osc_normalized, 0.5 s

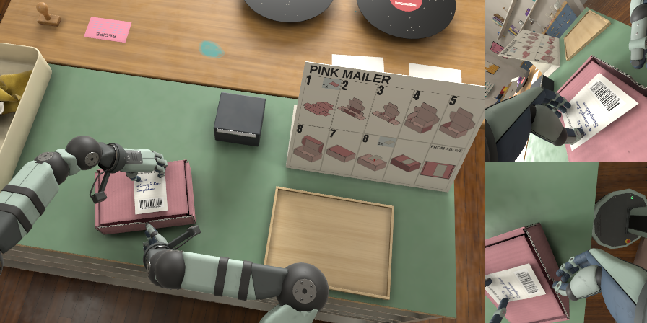R 474 -54 79, 79 49 -36, -37 -8 -93, 7, tips 12 27 104, 20 47 105, 5 47 105, -8 34 56. L 607 -39 83, 1 -1 -100, -28 96 -1, 40, tips 12 -13 104, 17 -66 105, 3 -66 105, -11 -66 102. Base. Camera 224 -263 1100, 38 0 -92, 1 -100 1

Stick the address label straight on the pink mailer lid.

[0.036, 0.050, -0.174, 0.000, 0.000, 0.000, 0.90, -0.002, 0.004, -0.001, 0.000, -0.001, -0.001, 0.000, 0.005, 0.000, 0.000, 0.000, 0.002, 0.000, 0.000, 0.000, 0.000, 0.000, 0.000, -0.04, 0.007, -0.005, -0.001, 0.000, 0.000, 0.000, -0.006, 0.007, 0.002, 0.000, 0.000, 0.000, 0.000, 0.000, 0.000]
